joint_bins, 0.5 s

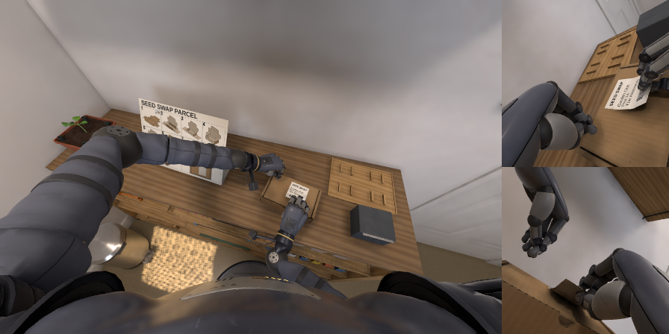R joints -13 15 -47 91 -103 -80 112, 400 -168 910, 79 -39 -47, 42 -21 88, 0, tips 15 45 123, 21 54 125, 3 54 125, -12 46 120, -28 51 110. L joints 73 15 -116 82 59 -4 20, 496 -109 928, 7 -30 -95, -30 90 -31, 0, tips 13 -57 118, 21 -43 122, 4 -53 126, -13 -51 121, -28 -53 109. Torso joints 849. Base. Head 0 56. Camera 121 0 1548, 56 0 -83, 0 -100 0

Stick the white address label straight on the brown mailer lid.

126 128 130 134 138 134 121 1 127 128 129 128 128 128 128 127 128 129 127 128 128 128 128 128 122 129 126 128 122 129 0 128 128 128 128 128 128 128 128 128 128 128 128 128 128 128 128 128 128 128 128 128
